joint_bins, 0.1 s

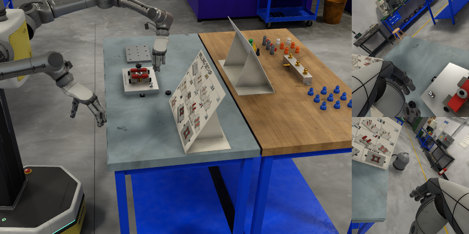R joints 20 106 -11 116 -101 66 -126, 502 -448 213, 0 1 -100, 94 -34 0, 104, tips 9 -10 133, 25 112 135, 6 113 135, -11 113 131. L joints 92 47 -87 70 134 -66 -64, 723 148 134, -1 6 -100, 9 99 6, 37, tips 14 -24 134, 25 -77 136, 7 -77 136, -11 -44 71. Torso joints 701. Base. Camera 843 -1717 1035, -1 84 -54, 100 2 0

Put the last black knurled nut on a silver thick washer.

128 128 128 128 128 128 128 255 128 128 128 128 128 128 128 128 128 128 128 128 133 130 115 139 122 156 161 91 128 128 128 128 128 128 128 128 128 128 128 128 128 128 128 128
